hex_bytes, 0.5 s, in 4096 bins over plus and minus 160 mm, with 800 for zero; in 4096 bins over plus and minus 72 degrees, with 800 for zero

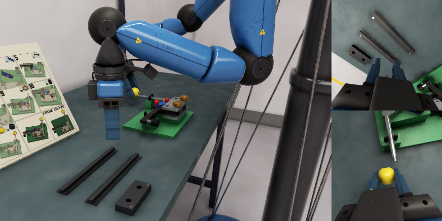R -120 324 996, 43 89 -17, -39 1 -92, 38. L -113 264 531, -1 100 0, -16 0 99, 32. Base. Camera 379, 1 37 93, 100 -3 0

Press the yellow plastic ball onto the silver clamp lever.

80991B8067F480B7EFFDF800800800800800800A83800800800
